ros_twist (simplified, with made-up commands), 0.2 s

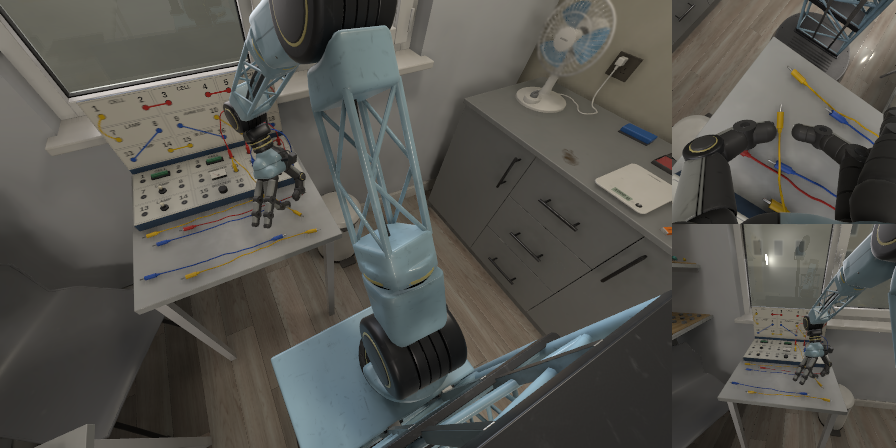R 569 31 52, -48 -17 -86, -47 88 10, 18, tips 0 -22 158, 30 125 157, 0 20 160, -30 125 157. Base. Camera 6 170 693, 53 -27 -80, -46 -89 0

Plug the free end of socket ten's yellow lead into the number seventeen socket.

twist: {linear: {x: 0.005, y: -0.002, z: -0.056}, angular: {x: 0.00, y: 0.00, z: 0.00}}
gripper: {position: 0.018}
thumb: {thumb_x: 0.000, thumb_y: 0.000, thumb_z: 0.000}
index: {index_x: 0.000, index_y: 0.000, index_z: 0.000}
middle: {middle_x: 0.000, middle_y: 0.000, middle_z: 0.000}
ring: {ring_x: 0.000, ring_y: 0.000, ring_z: 0.000}
cmd_vel: {linear: {x: 0.000, y: 0.000}, angular: {z: 0.00}}
